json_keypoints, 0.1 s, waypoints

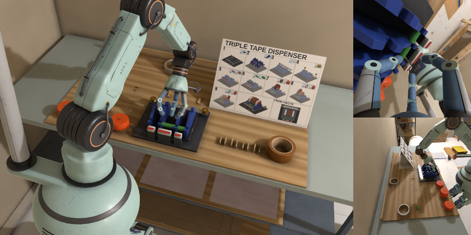R 319 -142 118, -64 -1 -76, -76 -9 64, 48, tips 0 -32 146, 28 16 146, -28 16 146. Base. Camera -612 -445 1035, 69 21 -69, 32 -95 3
{"arm": {"points": [396.1, -141.4, 210.2, 344.7, -139.5, 96.6, 293.0, -145.4, 140.2], "thumb": [0.0, -31.9, 146.4], "index": [27.7, 16.1, 146.4], "middle": [-27.8, 15.8, 146.1]}, "base": [0.0, 0.0, 0.000]}

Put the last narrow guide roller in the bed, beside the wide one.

{"arm": {"points": [398.8, -142.5, 218.8, 347.7, -139.2, 104.9, 295.3, -145.7, 149.1], "thumb": [0.0, -32.3, 146.4], "index": [27.8, 16.6, 146.4], "middle": [-27.9, 15.8, 146.1]}, "base": [0.0, -0.1, 0.000]}
